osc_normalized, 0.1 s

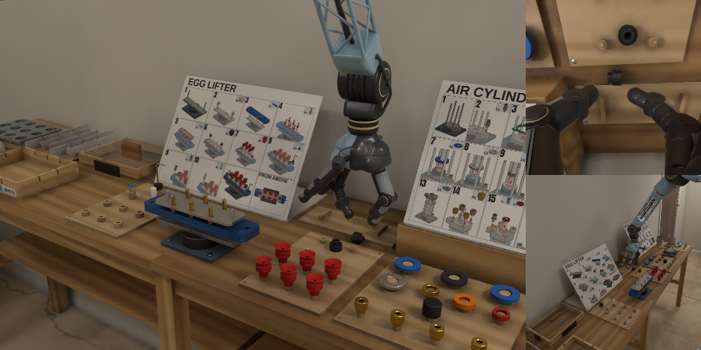R 788 -283 854, 1 -2 -100, 15 99 -2, 35, tips 0 -30 176, 30 125 157, 0 28 178, -30 122 159. Base. Camera -279 -722 1381, 79 50 -36, 53 -85 -1

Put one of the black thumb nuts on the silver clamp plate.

[0.000, 0.003, -0.036, 0.005, -0.003, 0.017, 0.54, 0.000, 0.000, 0.000, 0.000, 0.000, 0.000, 0.000, 0.000, 0.000, 0.000, 0.000, 0.000, 0.000, 0.000, 0.000]
